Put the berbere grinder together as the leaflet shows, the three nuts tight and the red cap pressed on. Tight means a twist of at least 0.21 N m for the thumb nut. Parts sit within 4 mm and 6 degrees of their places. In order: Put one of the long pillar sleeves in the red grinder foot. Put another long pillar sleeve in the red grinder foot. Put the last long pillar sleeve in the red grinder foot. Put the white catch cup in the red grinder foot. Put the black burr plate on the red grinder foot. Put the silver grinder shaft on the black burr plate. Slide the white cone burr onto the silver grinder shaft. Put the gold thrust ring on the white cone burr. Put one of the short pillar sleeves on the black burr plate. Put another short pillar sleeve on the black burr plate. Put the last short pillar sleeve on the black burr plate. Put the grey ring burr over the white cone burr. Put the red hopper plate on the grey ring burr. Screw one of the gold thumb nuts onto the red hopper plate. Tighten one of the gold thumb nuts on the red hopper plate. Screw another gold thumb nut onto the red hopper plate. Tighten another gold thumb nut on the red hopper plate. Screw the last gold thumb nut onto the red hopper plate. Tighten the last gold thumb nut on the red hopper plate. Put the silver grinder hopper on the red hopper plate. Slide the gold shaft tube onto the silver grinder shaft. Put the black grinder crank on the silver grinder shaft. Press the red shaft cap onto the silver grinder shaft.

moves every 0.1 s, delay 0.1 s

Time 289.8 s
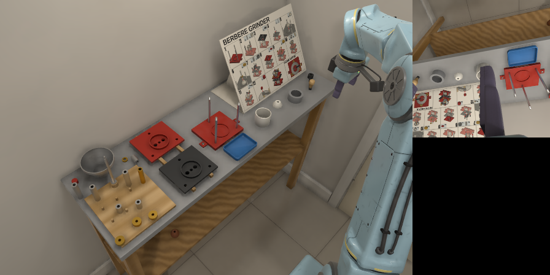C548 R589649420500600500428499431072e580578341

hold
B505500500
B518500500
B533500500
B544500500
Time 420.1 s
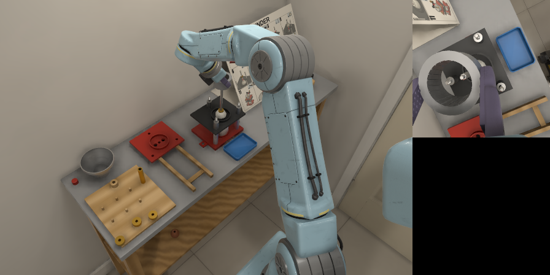C548 R517668453551582526547499412058e535593378

R500534501
R500532500e500513514
R501532500
R501532500
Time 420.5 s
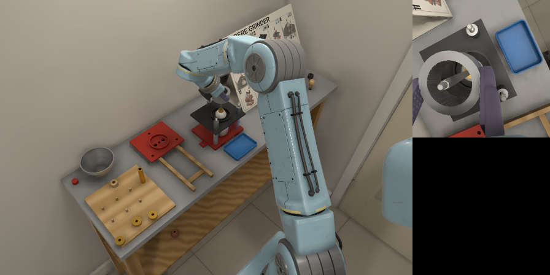C548 R517682453551582526547499412058e534598384

R499531499
R499526500
R500519500
R500509500
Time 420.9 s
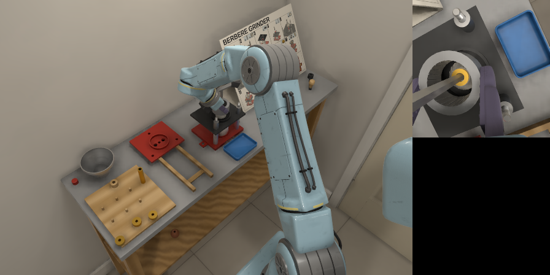C548 R517696453551582526547499412058e532604389

hold
R500500500
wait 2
R501501500
R501503500
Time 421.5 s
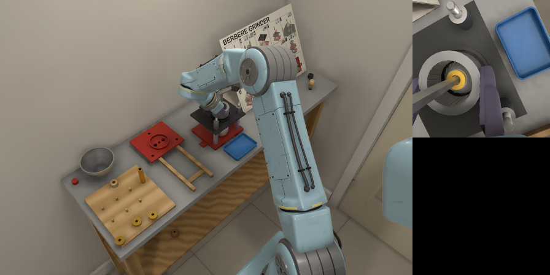C548 R517698453551582526547499412058e532606390

R501504500
R500503499
R500502499
R499502500
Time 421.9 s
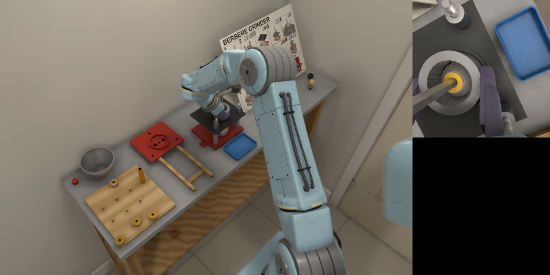C548 R518700453551582526547499412058e532606391

hold
hold
hold
R500502500
R501505500500500500515
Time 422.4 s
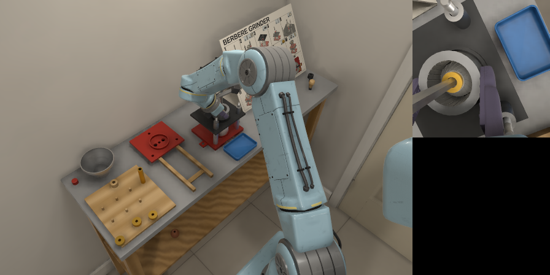C548 R517701453551582526547499412058e531607391

R501504500500500500508
R500501499
hold
hold
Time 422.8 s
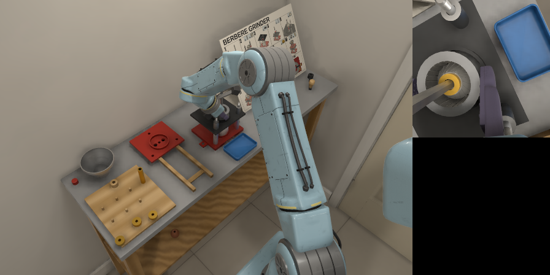C548 R518702452551582526547499412066e531607391

hold
R501492499
R501483498
R501473499
R500467500e507485488
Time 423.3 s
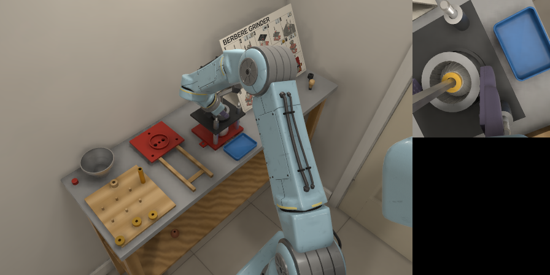C548 R518698452551582526547499412066e532605389

R500460500e507483486
R500456500e505482484
R497457499
R493464500500499500500
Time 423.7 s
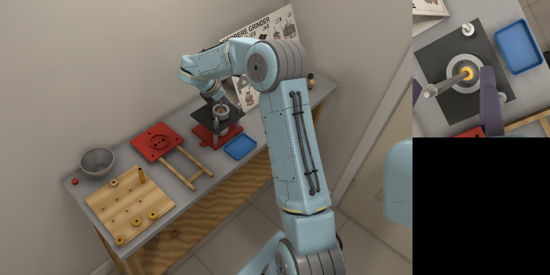C548 R518681452551582526547499412066e534597383

R478487499500497500500
R462510498500495500500
R454524498500494499500
R457527498500495500460
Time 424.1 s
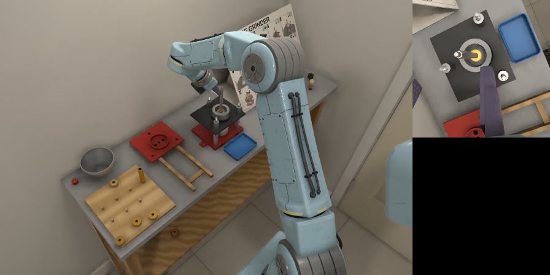C548 R508675451550582529551499414066e530597381

R458528497500494500460
R458529497500494500460
R458529498500495500460e476526511
R460529498500495500467
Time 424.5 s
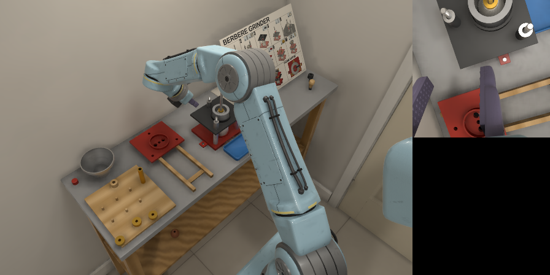C548 R489687450548582533558499419046e518606385

R461530498500495500500
R460530497500494501500
R460532498500494501500
R463531498500495500500
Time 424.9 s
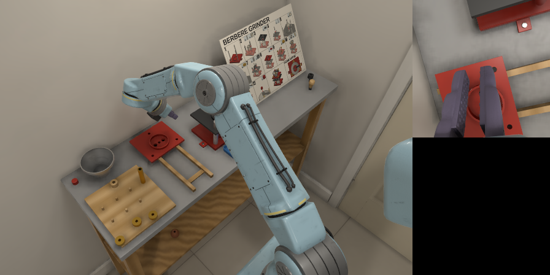C548 R472700449545582536564499423013e506618388

R467529498500496500500
R473525498500497500500
R482519499501497501500
R490514499
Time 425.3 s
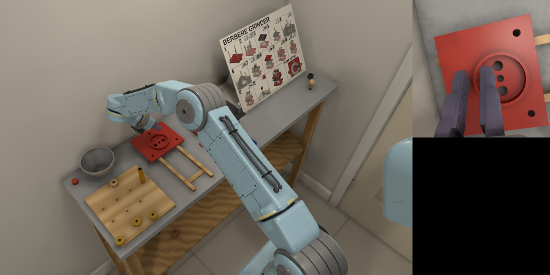C548 R457713448543582538569498427013e495632388

R496507500
hold
R500500500
hold
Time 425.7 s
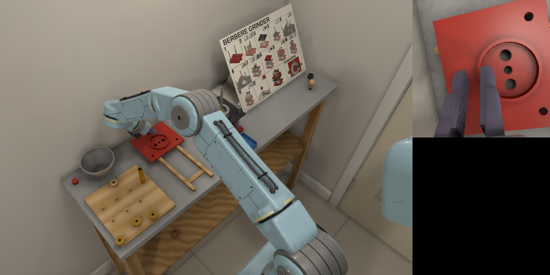C548 R454716448541582540570500429013e493635388

R500501500
R500507500
R500514500
R499515501
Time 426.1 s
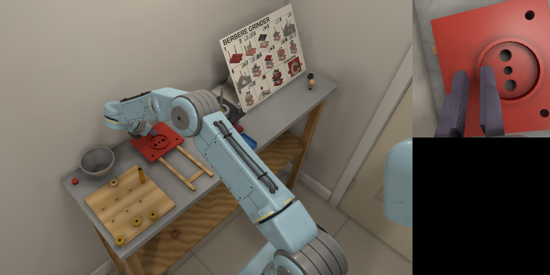C548 R454718448541582540570500429013e493635389

R498511502
R498505502
hold
hold
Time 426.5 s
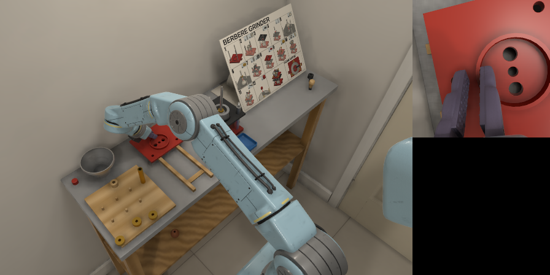C548 R454722449541582540570500429013e492639389

R500500500500500500487
hold
hold
hold
hold
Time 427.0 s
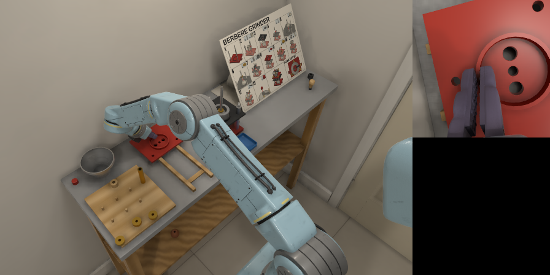C548 R454722449541582540570500429004e492639389

hold
hold
hold
R501491500
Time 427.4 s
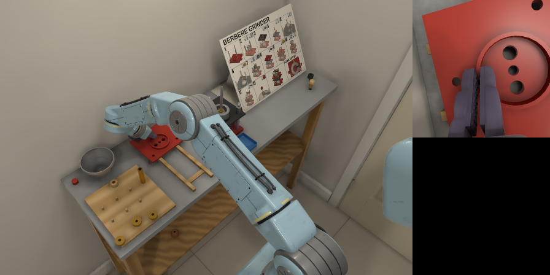C548 R454722449541582540570500429004e492639389

R501480499e505488499
R502466495e508477496
R503456489e509467491
R509451488e512461489
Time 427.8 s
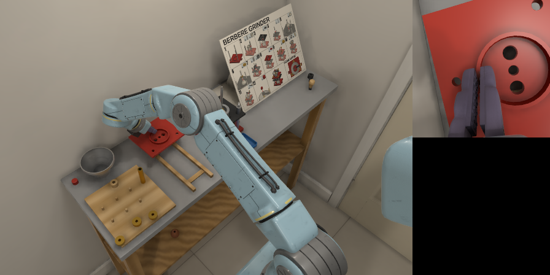C548 R455712447541582540570500429004e494634388

R516450492e518460490
R523451497
R527452501
R532455506500501499500
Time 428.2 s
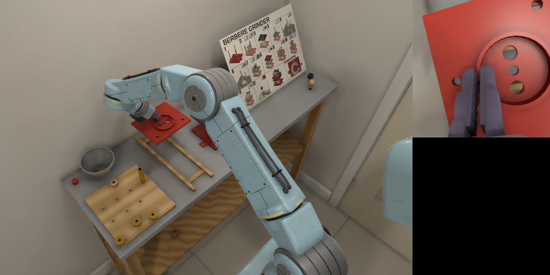C548 R462691444541582540570500429004e502617384

R535459510
R538463514
R540465516500501500500
R542469518e530484499
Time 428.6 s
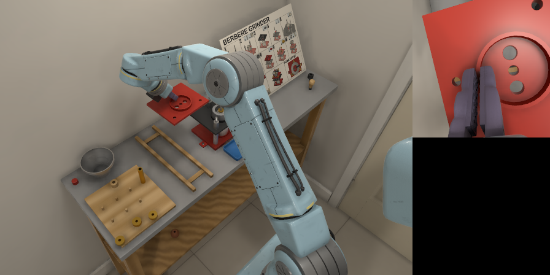C548 R478674449541582540570499428004e513604380

R543474519
R545479522500501500500
R543484523
R540494522
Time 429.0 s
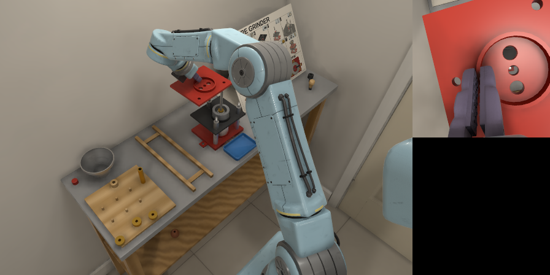C548 R497664459542582539569500427004e526598380

R534504518
R519512510
R507514504
R501509500
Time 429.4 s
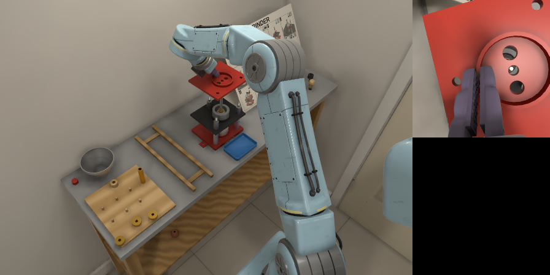C548 R509667465542582539569500427004e533598383

hold
hold
hold
R499501499500502500500
R499502499500504500500
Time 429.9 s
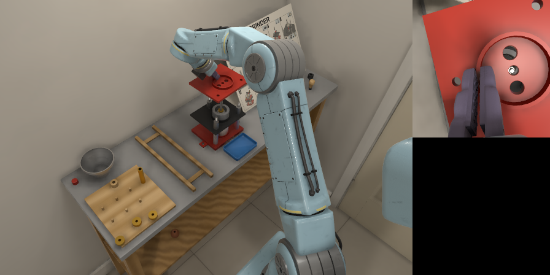C548 R509668465542582539569500427004e533598383

R499504500
R500504500
R500503499
R500503499
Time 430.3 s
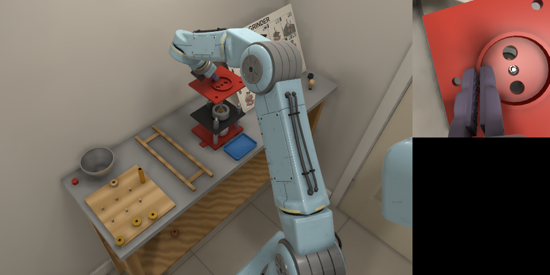C548 R509670465543582538566500425004e532599384

R500503500
R500502500
R500502500
R500502499
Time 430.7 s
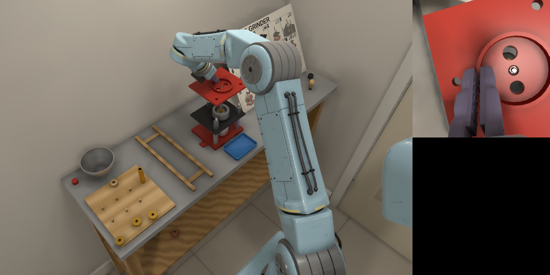C548 R509672465543582538566500425004e532600385

hold
hold
hold
R500508500e503503505
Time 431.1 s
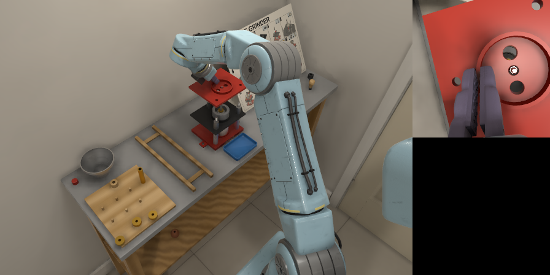C548 R509673465543582538566500425004e532600385

R500519500
R501527500500500500500
R499528500
R500525499
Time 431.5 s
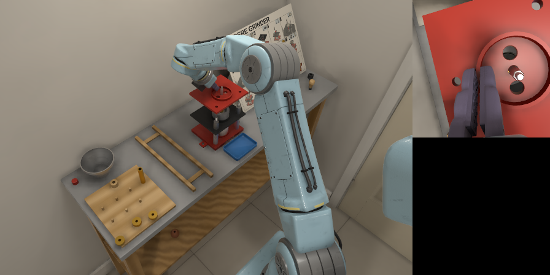C548 R509682465543582538566500425004e532603388

R500519500
R500509499
hold
hold
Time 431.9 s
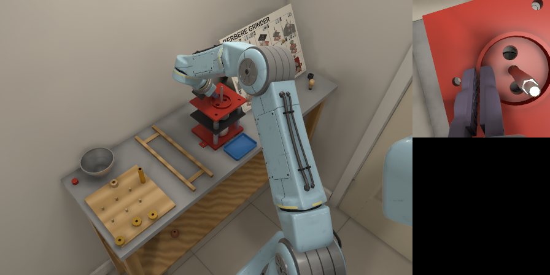C548 R509689465543582538566500425004e531606391

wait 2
R500501500
R500502500
R500503500
R500502499
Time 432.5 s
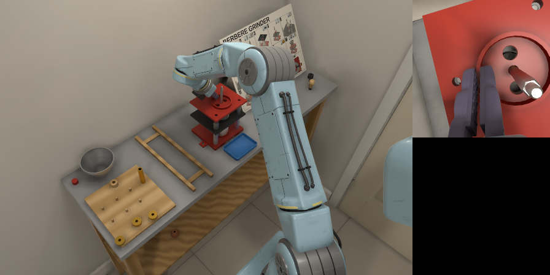C548 R509690465543582538566500425004e531606391

R500502499
R500501500
hold
hold
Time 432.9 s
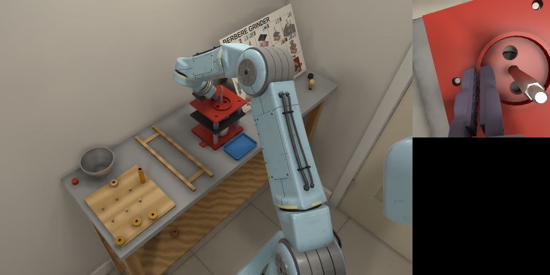C548 R509691465543582538566500425004e531607391

hold
R500504500
R500508500
R500509499
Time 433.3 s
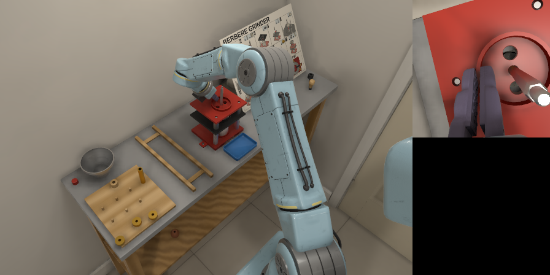C548 R509693465543582538566500425004e531607391

R500507499
hold
hold
hold
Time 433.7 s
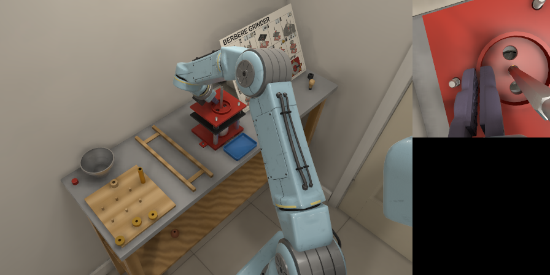C548 R509695465543582538566500425004e530609392

R499499499
R499500499500500500514
R499500499500500500507
hold
hold
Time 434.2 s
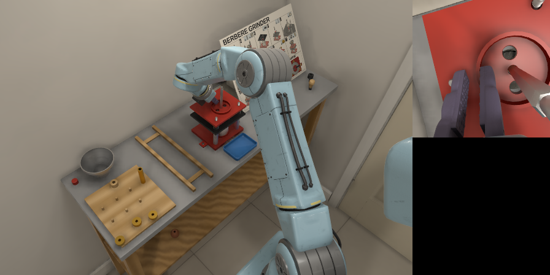C548 R509695465543582538566501425013e530609392

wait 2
R501492499
R501483498
R501471498
R501463500e507485489
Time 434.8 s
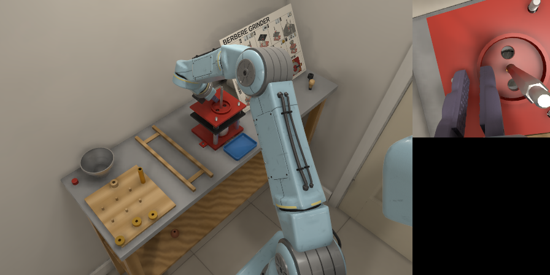C548 R509692465543582538566501425013e530607391

R501456500e507484487
R499456497500501501500e504484485
R488475481498506503500e497488487
R479495465496512504500e491492489
